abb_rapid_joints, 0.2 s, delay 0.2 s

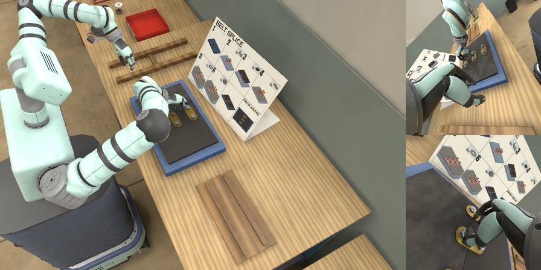R joints 130 34 -106 104 96 -81 134, 534 17 912, 3 -1 -100, 99 -13 3, 15, tips 14 20 91, 14 59 91, 6 36 62. L joints 119 106 -93 126 143 -63 -10, 426 247 1000, 0 -1 -100, -43 90 -1, 17, tips 13 -19 104, 13 -60 105, 5 -37 62. Torso joints 155. Base. Camera 287 -716 1887, 25 50 -83, 90 -44 0
T_ROB_R: MoveAbsJ [130.0,34.1,-106.0,104.0,96.0,-81.2,133.6], vmax, fine, tool0;
T_ROB_R: g_MoveTo 15.2;
T_ROB_R: Set_thumb [13.7,19.7,90.5];
T_ROB_R: Set_index [14.2,58.9,91.5];
T_ROB_R: Set_middle [5.6,36.2,62.1];
T_ROB_L: MoveAbsJ [118.8,105.7,-93.1,125.5,143.2,-63.4,-10.2], vmax, fine, tool0;
T_ROB_L: g_MoveTo 17.3;
T_ROB_L: Set_thumb [13.0,-18.6,104.2];
T_ROB_L: Set_index [12.6,-60.5,105.2];
T_ROB_L: Set_middle [5.4,-36.5,62.1];
Set_torso [155.4];
Set_base [0.0,0.0,0.0];

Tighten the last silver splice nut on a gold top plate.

T_ROB_R: MoveAbsJ [126.0,40.8,-102.3,111.3,86.1,-73.6,119.4], vmax, fine, tool0;
T_ROB_R: g_MoveTo 15.5;
T_ROB_R: Set_thumb [13.7,19.5,90.5];
T_ROB_R: Set_index [14.9,59.5,91.6];
T_ROB_R: Set_middle [5.6,36.3,61.6];
T_ROB_L: g_MoveTo 17.2;
T_ROB_L: Set_thumb [13.3,-18.1,104.1];
T_ROB_L: Set_index [12.5,-60.3,105.2];
T_ROB_L: Set_middle [5.4,-36.5,61.6];
